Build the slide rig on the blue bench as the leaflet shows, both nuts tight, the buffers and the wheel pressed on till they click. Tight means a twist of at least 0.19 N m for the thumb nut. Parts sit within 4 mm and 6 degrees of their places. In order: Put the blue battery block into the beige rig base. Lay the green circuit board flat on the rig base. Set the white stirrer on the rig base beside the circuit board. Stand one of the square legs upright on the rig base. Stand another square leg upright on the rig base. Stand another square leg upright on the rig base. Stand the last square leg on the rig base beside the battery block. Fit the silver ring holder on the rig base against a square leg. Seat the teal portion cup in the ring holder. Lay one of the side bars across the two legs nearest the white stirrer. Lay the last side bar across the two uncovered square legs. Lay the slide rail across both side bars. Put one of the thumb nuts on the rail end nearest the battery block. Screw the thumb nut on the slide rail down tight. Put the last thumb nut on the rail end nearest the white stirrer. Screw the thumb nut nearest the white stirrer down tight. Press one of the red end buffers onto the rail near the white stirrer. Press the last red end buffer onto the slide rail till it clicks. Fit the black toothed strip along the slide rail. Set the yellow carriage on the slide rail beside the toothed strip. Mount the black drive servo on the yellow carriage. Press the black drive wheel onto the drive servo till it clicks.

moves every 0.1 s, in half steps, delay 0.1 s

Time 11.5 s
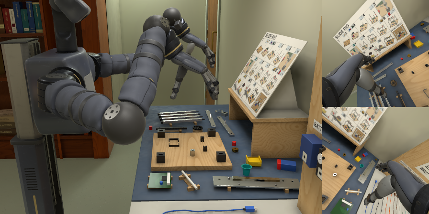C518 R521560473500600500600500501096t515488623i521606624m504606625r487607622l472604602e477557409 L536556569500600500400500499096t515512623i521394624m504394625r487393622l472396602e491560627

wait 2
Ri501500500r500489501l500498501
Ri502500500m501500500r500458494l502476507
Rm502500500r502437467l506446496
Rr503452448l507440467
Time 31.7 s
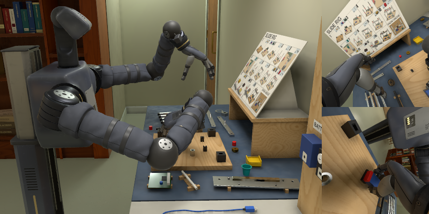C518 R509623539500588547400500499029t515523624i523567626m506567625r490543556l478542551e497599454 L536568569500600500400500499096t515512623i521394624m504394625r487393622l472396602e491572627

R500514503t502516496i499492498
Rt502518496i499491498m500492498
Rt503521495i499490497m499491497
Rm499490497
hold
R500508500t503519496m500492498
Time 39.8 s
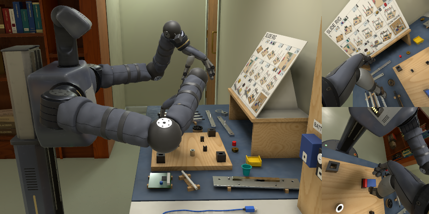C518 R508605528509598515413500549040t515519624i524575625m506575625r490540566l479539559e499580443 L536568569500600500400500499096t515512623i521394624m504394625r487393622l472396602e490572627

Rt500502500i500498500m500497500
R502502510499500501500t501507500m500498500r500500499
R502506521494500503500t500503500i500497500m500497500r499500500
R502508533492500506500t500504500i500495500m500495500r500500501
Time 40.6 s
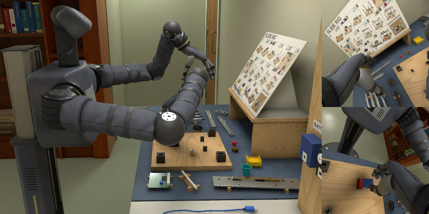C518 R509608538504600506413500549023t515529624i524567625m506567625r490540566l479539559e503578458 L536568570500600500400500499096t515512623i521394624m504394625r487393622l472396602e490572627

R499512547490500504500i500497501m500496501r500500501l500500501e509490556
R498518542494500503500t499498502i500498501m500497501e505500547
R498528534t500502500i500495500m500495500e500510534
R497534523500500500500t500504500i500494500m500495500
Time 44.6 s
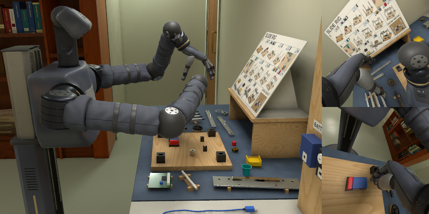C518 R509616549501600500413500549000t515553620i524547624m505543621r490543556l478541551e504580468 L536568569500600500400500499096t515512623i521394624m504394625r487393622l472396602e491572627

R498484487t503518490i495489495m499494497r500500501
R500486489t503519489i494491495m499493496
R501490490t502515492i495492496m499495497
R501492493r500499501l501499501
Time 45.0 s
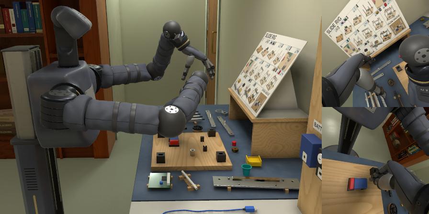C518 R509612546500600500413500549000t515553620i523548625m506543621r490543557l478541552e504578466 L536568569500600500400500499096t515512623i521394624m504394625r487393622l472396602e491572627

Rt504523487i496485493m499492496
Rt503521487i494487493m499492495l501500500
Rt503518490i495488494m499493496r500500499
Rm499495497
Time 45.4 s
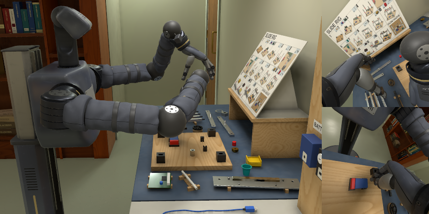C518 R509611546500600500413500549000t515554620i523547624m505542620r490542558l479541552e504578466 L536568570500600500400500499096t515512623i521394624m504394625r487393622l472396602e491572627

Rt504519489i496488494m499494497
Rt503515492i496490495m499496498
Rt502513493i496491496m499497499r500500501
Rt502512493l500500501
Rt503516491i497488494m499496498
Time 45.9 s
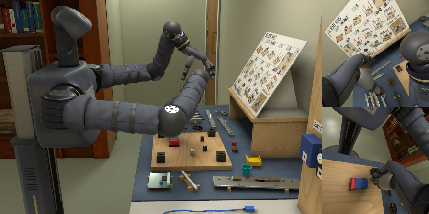C518 R509612546500600500413500549000t514554620i522548625m505542620r490542558l479541552e504578466 L536568570500600500400500499096t515512623i521394624m504394625r487393622l472396602e491572627

Rt506523486i496484492m500493496
Rt504520487i495487493m500494496r500501499l500500499
Rt502513493i495493497m499497498r500500499
Rt503518489i495490495m500494496
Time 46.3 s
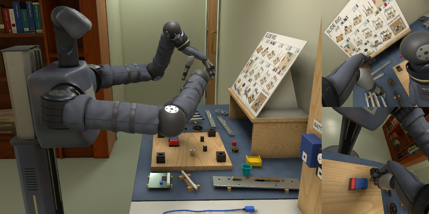C518 R509612546500600500413500549000t515556619i524545623m505542620r490543558l478541552e504578466 L536568570500600500400500499096t515512623i521394624m504394625r487393622l472396602e491572627

Rt505522486i495487493m500493495
Rt505517490i497491496m500495497
Rt502498501i501511503m500493489r499500501
Rt500474508i501534505m500493472r500499502l501500501
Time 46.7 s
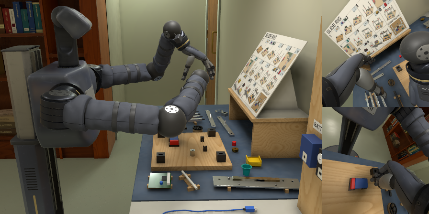C518 R509612546500600500413500549000t515557619i522548625m505540619r490542557l478541552e504578466 L536568570500600500400500499096t515512623i521394624m504394625r487393622l472396602e491572627

Rt500441507i496548502m501499462r500499504l500499502
Rt498441506i496545500m501504465r500497504l501498505
Rt499462499i496526495m501507484r500499506l500499503
Rt501478496i495513496l500500502
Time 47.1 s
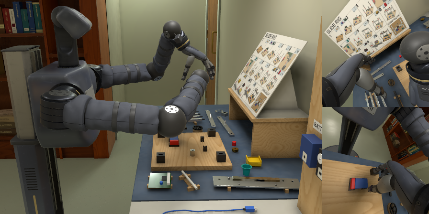C518 R509612546500600500413500549041t514510627i520593628m506539580r490540561l479540555e504578466 L536568569500600500400500499096t515512623i521394624m504394625r487393622l472396602e491572627

Rm500502498r500501503l500500502
hold
R499500499l500500502
R497496489499504501500l500500502
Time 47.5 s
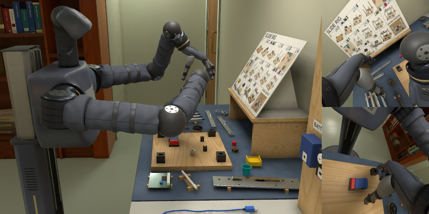C518 R509612546500600500413500549071t515488623i515606624m506543575r490540566l479539558e504578466 L536568569500600500400500499096t515512623i521394624m504394625r487393622l472396602e491572627

R494490475497510503500
R494482458494518506500
R494474444493524507500e492486439
R493470435492526506500
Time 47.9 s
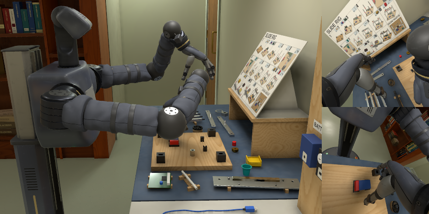C518 R508609539497600497418499557072t515488623i515606624m506544574r490540566l478539560e503577457 L536568570500600500400500499096t515512623i521394624m504394625r487393622l472396602e490572627

R492468431490528507500
R492470431492528509500
R493472432492528509500
R493486435492526511500
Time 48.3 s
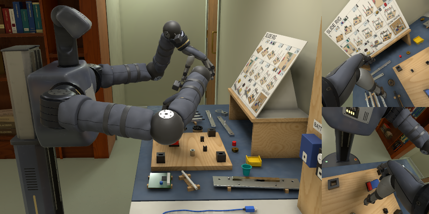C518 R506602524491599492432500573072t515488623i515606624m506544574r490540566l478539560e499575441 L536568570500600500400500499096t515512623i521394624m504394625r487393622l472396602e490572627

R493500435493526513500e471500435
R493508435495526514500e465502433
R493506435495528514500
R492506434493528513500
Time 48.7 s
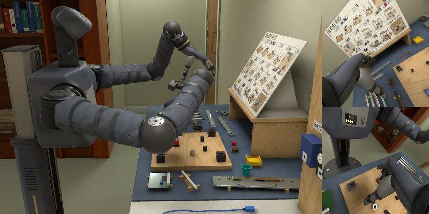C518 R505602509480598490448498586072t515488623i515606624m506544574r490540566l478539560e491575427 L536568569500600500400500499096t515512623i521394624m504394625r487393622l472396602e490572627

R493510432495526511500
R495508434496526513500
R496504435495526514500
R495504436493526513500
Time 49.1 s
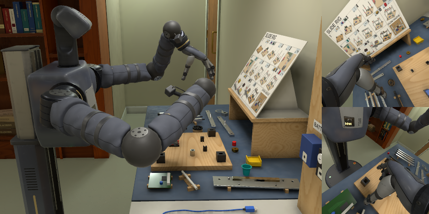C518 R503603495469595492468497595072t515488623i515606624m506544574r490540566l478539560e481577414 L536568569500600500400500499096t515512623i521394624m504394625r487393622l472396602e490572627

R492506436493528513500e450494451
R491512438495526514500e448496455
R492518439495522511500e450498460
R491536449496514507500
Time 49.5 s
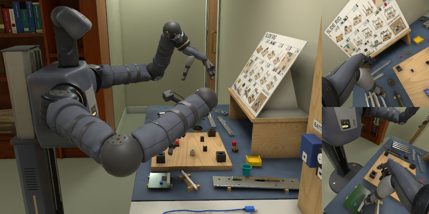C518 R501605481458591495487499599072t515488623i515606624m506544574r490540566l478539560e470576405 L536568569500600500400500499096t515512623i521394624m504394625r487393622l472396602e491572627

R488556461
R490560470500502500500
R491552477
R493538482
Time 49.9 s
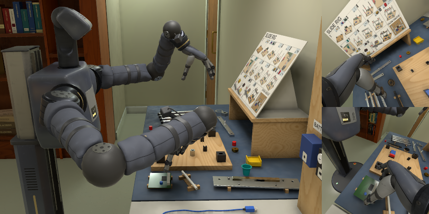C518 R499615473456590496492500600072t515488623i515606624m506544574r490540566l478539560e465579401 L536568569500600500400500499096t515512623i521394624m504394625r487393622l472396602e491572627

R496528487
R498516493
hold
hold
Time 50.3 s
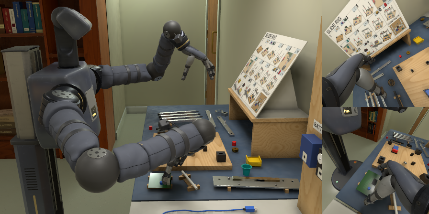C518 R498622470457590496492500600072t515488623i515606624m506544574r490540566l478539560e462580400 L536568569500600500400500499096t515512623i521394624m504394625r487393622l472396602e491572627

R499504501
R499510501
R497516503
R497518503
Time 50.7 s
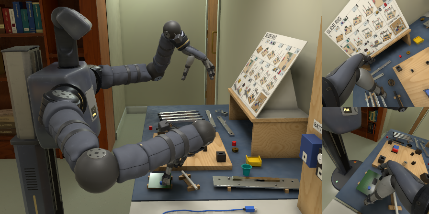C518 R498623470457590496492500600072t515488623i515606624m506544574r490540566l478539560e462581400 L536568569500600500400500499096t515512623i521394624m504394625r487393622l472396602e491572627

R499520501
R500522500
R500520500
R500516500
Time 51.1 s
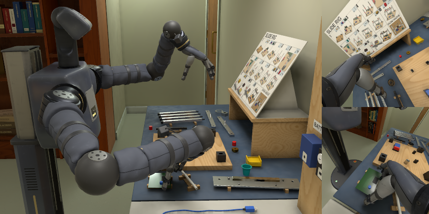C518 R497628471457590496492500600072t515488623i515606624m506544574r490540566l478539560e462583400 L536568569500600500400500499096t515512623i521394624m504394625r487393622l472396602e491572627

R500512500
R500508500
hold
hold
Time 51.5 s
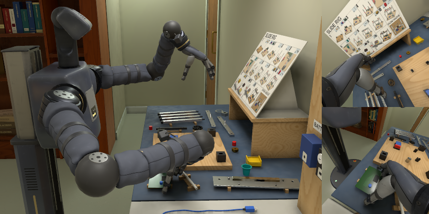C518 R498630471457590496492500600072t515488623i515606624m506544574r490540566l478539560e462583400 L536568569500600500400500499096t515512623i521394624m504394625r487393622l472396602e491572627

hold
Rt500506502i500498501
Rt500511503i500493502m500500499r500500499l501500499
R499500501t500507501i500496501m501500500r500499500l501500500
Rt500501500i500496501m501500500r500500501
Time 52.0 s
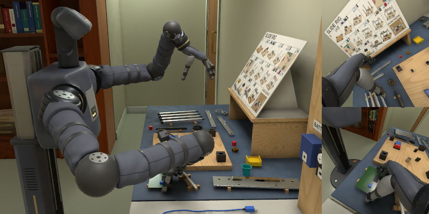C518 R497630471457590496492500600062t516495625i515601625m506544574r490540565l479539559e462583400 L536568569500600500400500499096t515512623i521394624m504394625r487393622l472396602e491572627

Rt499506501i500489502m500500499r500500499l500500499
Rt500516503i500481504m499500497r500500497l500500497
Rt501524503i501477503
Rt501524502m500500497r500500497l501500497
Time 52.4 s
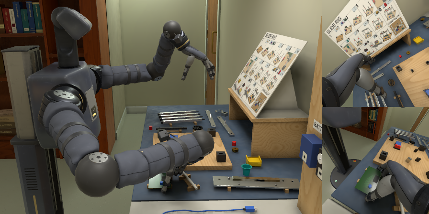C518 R497630471457590496492500600060t516496625i515598626m506544572r490540563l479539557e462583400 L536568569500600500400500499096t515512623i521394624m504394625r487393622l472396602e491572627

R499502501t500524502m500500497r500500497
Rm500500497r500500497l500500498
Rm500500497r500500497l500500498
R500502500
Ri500479502m500500497r500501497l500501498
hold
Rm500500497
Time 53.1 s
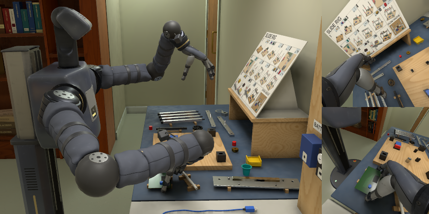C518 R497630471457590496492500600059t516496625i516597626m506544566r490540558l479540553e462583400 L536568569500600500400500499096t515512623i521394624m504394625r487393622l472396602e491572627

Rm500501498r499501499l500501499
hold
hold
Rm500501499r500502499l500501499
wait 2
R500498500
R500492500
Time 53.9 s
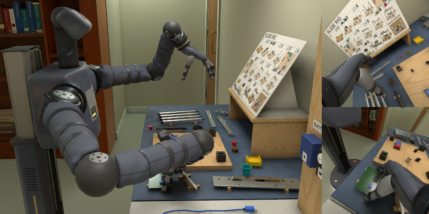C518 R497630471457590496492500600060t516496625i515597626m506546562r490543556l478542551e462583400 L536568569500600500400500499096t515512623i521394624m504394625r487393622l472396602e491572627

R500486500
R499482499
R497478500
R499478501e503486500
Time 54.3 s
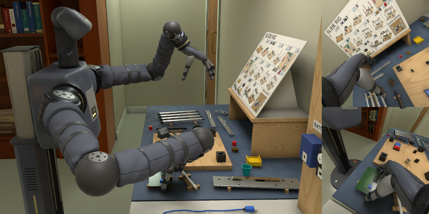C518 R497627471457590496492500600060t515496625i515597626m506546562r490543556l478542551e462582400 L536568569500600500400500499096t515512623i521394624m504394625r487393622l472396602e491572627

R500480500
R500486500
R500490500
R500492500
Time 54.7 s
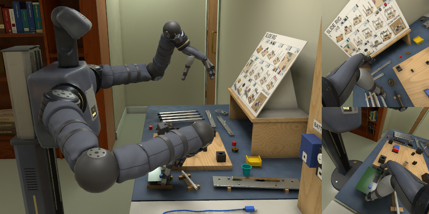C518 R497623471457590496492500600060t515496625i515597626m506546562r490543556l478542551e462580400 L536568569500600500400500499096t515512623i521394624m504394625r487393622l472396602e491572627

hold
hold
hold
R503486503t502524502
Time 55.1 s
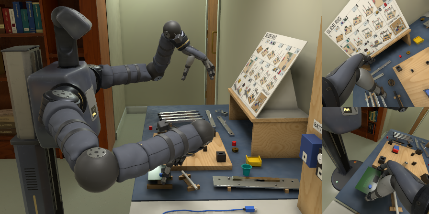C518 R497622471457590496492500600060t515496625i515597626m506546562r490543556l478542551e462580400 L536568569500600500400500499096t515512623i521394624m504394625r487393622l472396602e491572627

R506472506
R509456508
R509446514
R510454521500500492500
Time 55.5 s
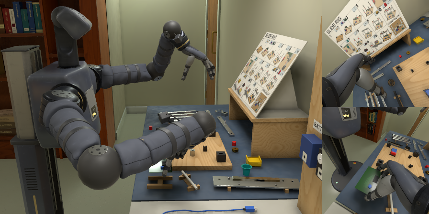C518 R499614473457590496492500600060t516496625i515597626m506546562r490543556l478542551e465578401 L536568569500600500400500499096t515512623i521394624m504394625r487393622l472396602e491572627

R512466525500500480500
R513476530500500475500
R513482530501500473500
R515482531500500472500
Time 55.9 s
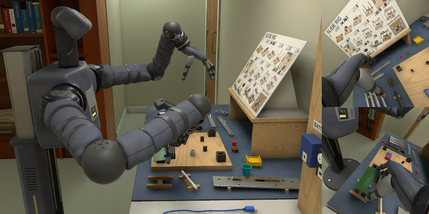C518 R502608479473596496492502600060t516496625i515597626m506546562r490543556l478542551e466576402 L536568569500600500400500499096t515512623i521394624m504394625r487393622l472396602e491572627

R516482532500500472500
R516482532500500472500
R515482534500500472500e509484506
R513482532501500470500
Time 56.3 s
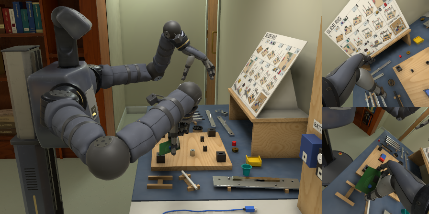C518 R507604486494600496493504600060t516496625i515597626m506546562r490543556l478542551e469574403 L536568569500600500400500499096t515512623i521394624m504394625r487393622l472396602e490572627

R513482532501500470500
R513484530500500472500
R516484529500500472500t500524502
R516484529500500472500
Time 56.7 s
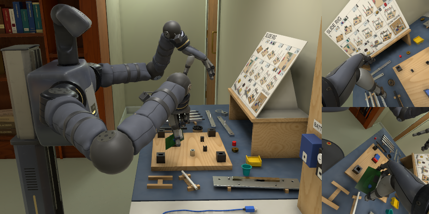C518 R511601493516599496494505600060t516496625i515597626m506546562r490543556l478542551e471572405 L536568569500600500400500499096t515512623i521394624m504394625r487393622l472396602e490571627

R515484531501500470500
R513484530501500470500
R516486529500500472500
R519494532500500472500
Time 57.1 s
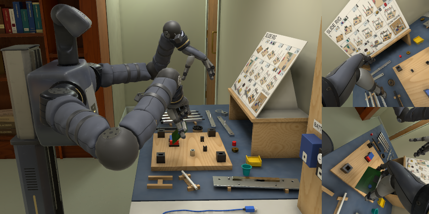C518 R514597499534594496495506600060t516496625i515597626m506546562r490543556l478542551e473571406 L536568569500600500400500499096t515512623i521394624m504394625r487393622l472396602e490571627

R522502535500500472500e519496515
R520506536500500472500
R519506535500500472500
R520510536501500470500
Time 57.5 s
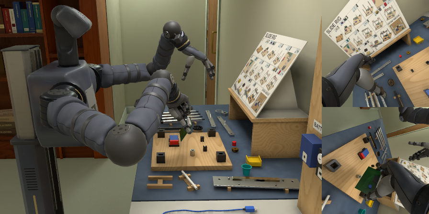C518 R520597507555583495497508600060t516496625i515597626m506546562r490543556l478542551e478571411 L536568569500600500400500499096t515512623i521394624m504394625r487393622l472396602e490572627

R522512538501500470500
R520512536500500472500
R522508535500500472500
R523508534500500472500
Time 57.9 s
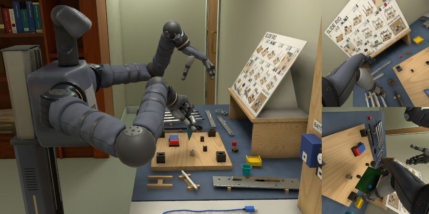C518 R526599515572569495499508600060t516497625i515597626m506546562r490543556l478542551e483575416 L536568569500600500400500499096t515512623i521394624m504394625r487393622l472396602e490572627

R523508534500500469500
R522508535500500469500
R522508538500500472500
R522512538501500473500
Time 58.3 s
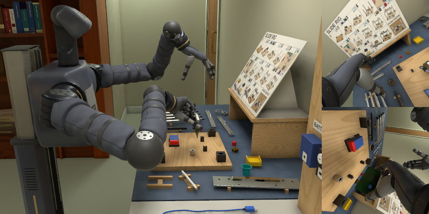C518 R531600523585552495501509600060t516497625i515597626m506546562r490543556l478542551e488582423 L536568569500600500400500499096t515512623i521394624m504394625r487393622l472396602e490572627

R522516535501500476500
R517524525498500484500e510524524
R512532517
R509530511
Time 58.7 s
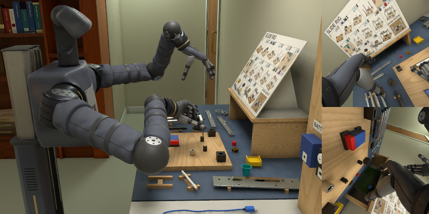C518 R535605529591542494502509600060t516497625i515597626m506546562r490543556l478542551e490588429 L536568570500600500400500499096t515512623i521394624m504394625r487393622l472396602e490572627

R506522506
R503510503i501480502
hold
hold
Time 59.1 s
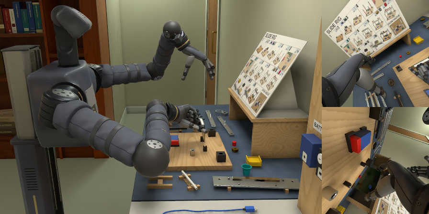C518 R536608530591542495502509600060t516497625i516597626m506546562r490543556l478542551e490590430 L536568569500600500400500499096t515512623i521394624m504394625r487393622l472396602e490572627

R500500500
hold
R501502499
R501504499
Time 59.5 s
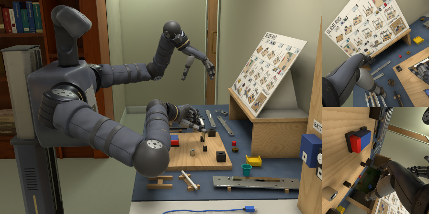C518 R536608530591542495502509600059t516497625i516597626m506546562r490543556l478542551e490590430 L536568569500600500400500499096t515512623i521394624m504394625r487393622l472396602e490572627

R501506499501500501500
R501508499
R501508499501500501500
R500508500
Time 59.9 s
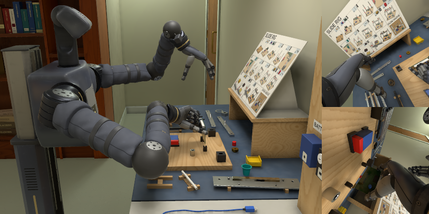C518 R537610530590542495502508600059t516497625i516597626m506546562r490543556l478542551e489591429 L536568569500600500400500499096t515512623i521394624m504394625r487393622l472396602e490572627

R501508501
R501506501
R500504500
R499502499501500501500
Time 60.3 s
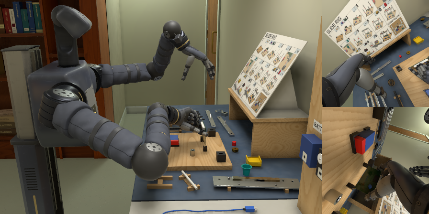C518 R537611530590543495502508600059t516497625i516597626m506546562r490543556l478542551e489591429 L536568569500600500400500499096t515512623i521394624m504394625r487393622l472396602e490572627

hold
R500500500
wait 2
R500502500
R500502497
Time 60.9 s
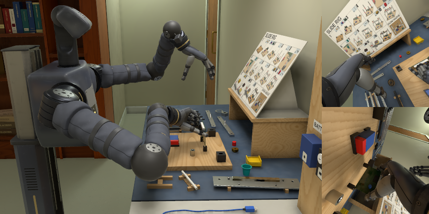C518 R537612530590543495502507600059t516497625i516597626m506546562r490543556l478542551e489592429 L536568569500600500400500499096t515512623i521394624m504394625r487393622l472396602e490572627

R501504496
R501506499
R501506499
R500506500
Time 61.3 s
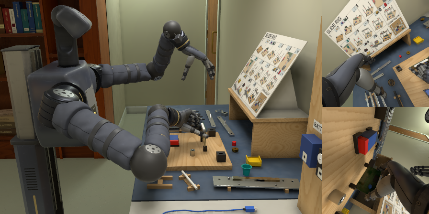C518 R537613529590543495502507600059t516497625i516597626m506546562r490543556l478542551e488592429 L536568569500600500400500499096t515512623i521394624m504394625r487393622l472396602e490572627

R500508500
R499506501
hold
hold
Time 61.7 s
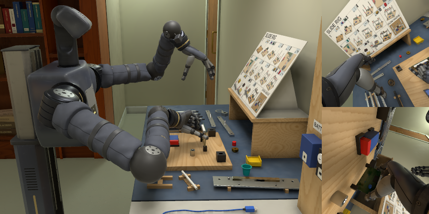C518 R537614530590543495502507600059t516497625i516597626m506546562r490543556l478542551e488593429 L536568569500600500400500499096t515512623i521394624m504394625r487393622l472396602e490572627

R500500500
hold
hold
R500504500t501524502i500481502
R499506501
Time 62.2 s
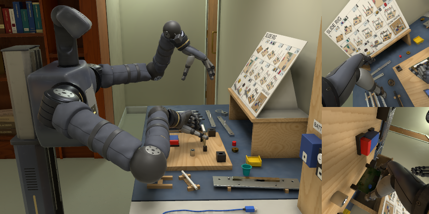C518 R537614530590543495502507600059t516497625i516597626m506546562r490543556l478542551e488594429 L536568569500600500400500499096t515512623i521394624m504394625r487393622l472396602e490572627

R499508501
R499508501
R500506500
R500506500
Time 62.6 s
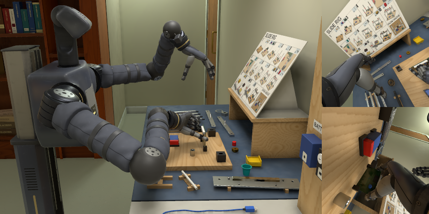C518 R537616530590543495502507600059t516497626i515598626m506546562r490543556l478542551e488595429 L536568569500600500400500499096t515512623i521394624m504394625r487393622l472396602e490572627

R500508500
R500508500
hold
hold
